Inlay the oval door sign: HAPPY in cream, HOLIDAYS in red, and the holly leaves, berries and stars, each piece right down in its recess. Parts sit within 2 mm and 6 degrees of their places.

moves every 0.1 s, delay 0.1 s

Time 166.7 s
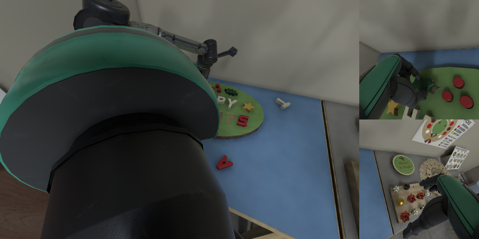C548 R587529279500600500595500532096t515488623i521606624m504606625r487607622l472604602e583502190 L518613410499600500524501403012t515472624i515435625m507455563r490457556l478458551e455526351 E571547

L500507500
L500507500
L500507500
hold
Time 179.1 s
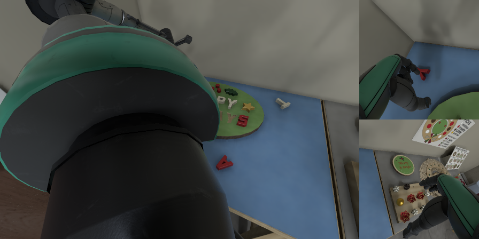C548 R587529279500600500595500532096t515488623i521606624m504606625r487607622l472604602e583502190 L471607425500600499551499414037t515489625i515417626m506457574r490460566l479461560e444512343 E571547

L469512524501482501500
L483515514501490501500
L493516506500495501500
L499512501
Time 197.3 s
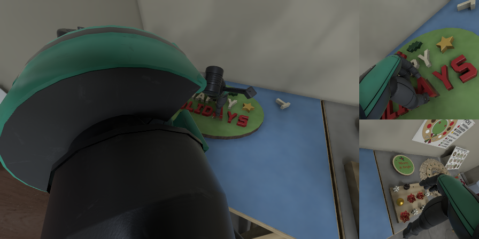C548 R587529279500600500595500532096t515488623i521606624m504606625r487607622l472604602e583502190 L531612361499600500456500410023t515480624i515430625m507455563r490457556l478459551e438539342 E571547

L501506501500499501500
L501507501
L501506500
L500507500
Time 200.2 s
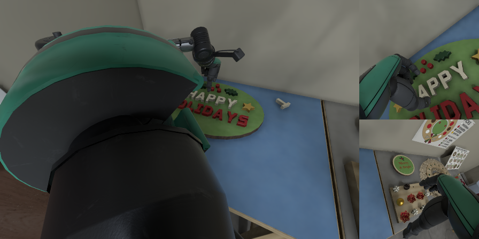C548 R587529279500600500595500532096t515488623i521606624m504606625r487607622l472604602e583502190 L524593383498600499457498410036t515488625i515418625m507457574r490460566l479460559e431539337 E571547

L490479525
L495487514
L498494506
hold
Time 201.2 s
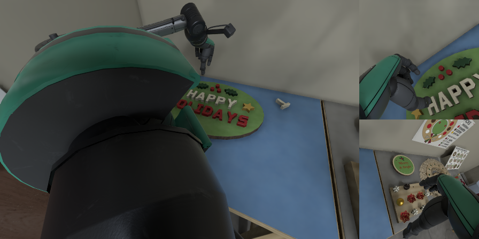C548 R587529279500600500595500532096t515488623i521606624m504606625r487607622l472604602e583502190 L519584394498600499457498410036t515488625i515418625m507457574r490460566l479460559e432539337 E571547

hold
hold
hold
hold
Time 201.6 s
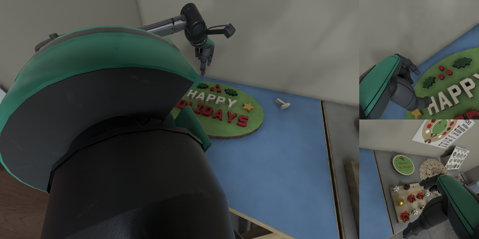C548 R587529279500600500595500532096t515488623i521606624m504606625r487607622l472604602e583502190 L519584394498600499457498410036t515488625i515418625m507457574r490460566l479460559e432539337 E571547

hold
hold
hold
hold
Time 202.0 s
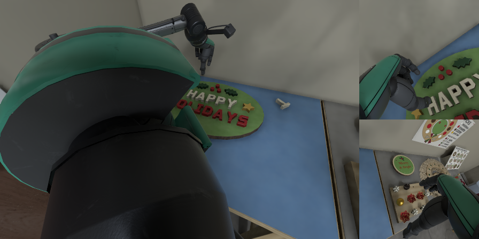C548 R587529279500600500595500532096t515488623i521606624m504606625r487607622l472604602e583502190 L519584394498600499457498410036t515488625i515418625m507457574r490460566l479460559e432539337 E571547

done
